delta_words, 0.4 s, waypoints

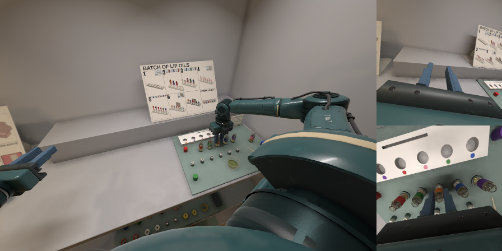R 166 487 496, 0 100 0, 94 0 33, 21. L -435 292 251, -12 14 98, 99 0 13, 32. Base. Head -37 38. Camera 537, 0 61 79, 100 0 0

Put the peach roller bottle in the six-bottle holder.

R left 13 up 49 away 2 ccw 3 close 8 B500500500 E501500
